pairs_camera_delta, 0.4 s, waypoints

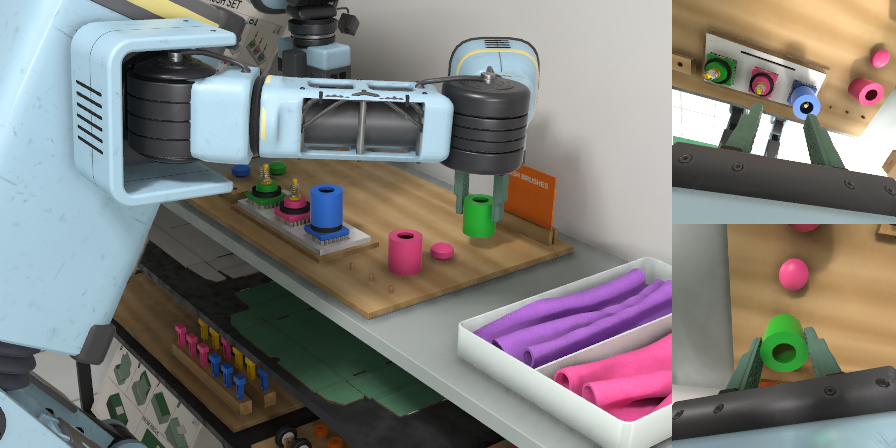R 209 -22 1468, 0 93 38, -82 -21 53, 47. L -30 -145 1467, 1 92 38, 63 29 -72, 49. Base. Camera 612, 0 -92 -38

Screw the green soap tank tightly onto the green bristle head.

R: position x=-73 y=-41 z=+19 rotation rx=+0.5 ry=-9.2 rz=-3.7 grip=-11 | L: position x=-37 y=-38 z=+80 rotation rx=-0.4 ry=-42.6 rz=-17.6 | base forward=+0 left=+0 turn_left=+0.0
